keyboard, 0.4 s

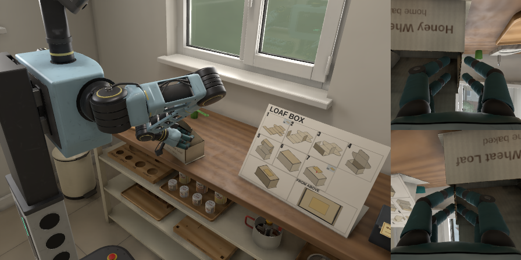R -14 615 1025, 69 50 53, -57 -6 82, 0, tips 19 -7 128, 19 5 128, -19 6 128, -19 -6 129. L -115 612 1148, 67 50 55, -64 2 76, 24, tips 18 22 131, 19 -18 130, -19 -18 130, -19 20 131. Base. Camera 718, 1 48 87, 100 -2 0

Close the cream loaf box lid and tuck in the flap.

L> a10 r6 s7 x1 thumb 0 -1 0 index 0 -1 1
